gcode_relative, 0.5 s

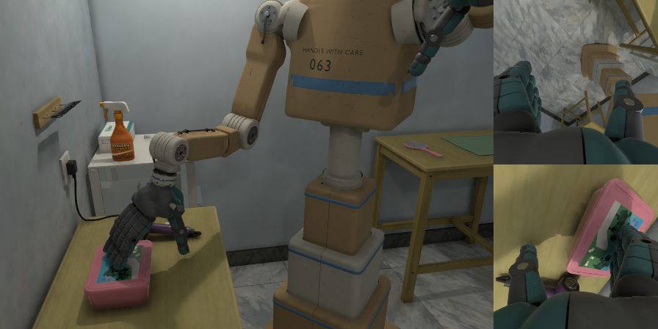R 571 -278 67, 26 -10 -96, 90 -34 28, 156, tips 0 -96 181, 43 93 184, 14 93 184, -14 93 184, -43 93 184. L 282 338 529, 0 0 -100, 0 -100 0, 156, tips 0 97 180, 43 -93 183, 14 -93 183, -14 -93 183, -43 -93 183. Camera 1136 425 626, -76 -54 -36, -57 82 -1

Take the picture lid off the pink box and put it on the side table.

T1 G91 G1 X19.0 Y-5.6 Z11.6 A2.0 B3.3 C-6.3 S156.4
T2 G91 G1 X-0.4 Y0.1 Z0.1
